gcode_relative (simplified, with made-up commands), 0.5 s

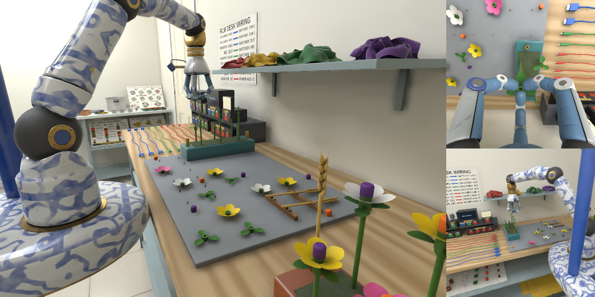R 470 317 236, -1 0 -100, 49 87 -1, 9, tips 0 -13 132, 11 6 132, -11 6 132. Base. Camera 177 -592 323, 38 88 -28, 92 -40 -3

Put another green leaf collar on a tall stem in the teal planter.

G91 G1 X3.3 Y0.3 Z-20.2 A-0.2 B-0.1 C-0.7 S0.0
